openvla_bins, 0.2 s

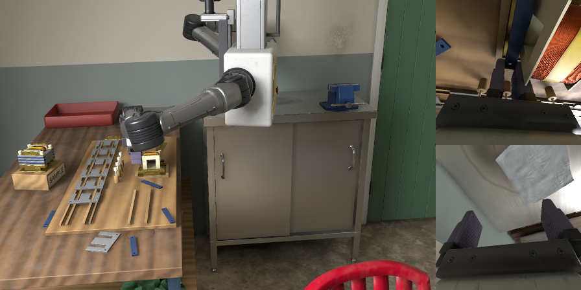R 187 -444 2408, 2 94 35, -16 34 -92, 94. L -305 54 1754, 2 94 35, 8 35 -93, 15. Base. Camera 703, -2 -94 -35

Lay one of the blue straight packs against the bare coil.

128 128 128 128 128 128 255 131 133 128 128 128 128 0 128 128 128
